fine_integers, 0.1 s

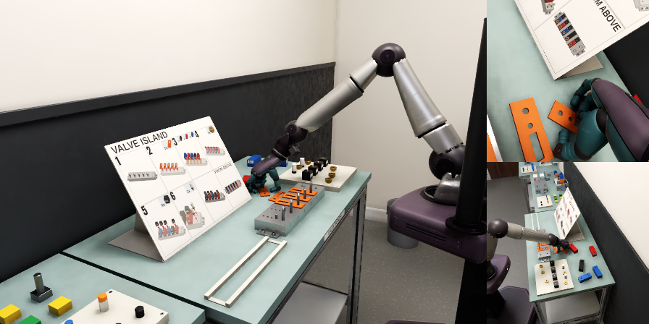R 509 326 -4, 0 0 -100, 51 86 0, 27, tips 16 18 106, 16 76 108, 7 44 75, -10 40 66, -22 39 60. Base. Camera -401 1072 472, 77 -56 -29, -60 -80 -3
50912,32602,-364,-8354,-30256,-63,2682,1595,1786,10628,1614,7586,10759,657,4351,7461,-976,4022,6607,-2163,3933,5966,0,0,0

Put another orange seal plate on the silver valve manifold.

50862,32561,-564,-8356,-30252,-65,2713,1586,1768,10625,1628,7651,10725,658,4352,7473,-960,4026,6624,-2141,3934,6028,1,5,0
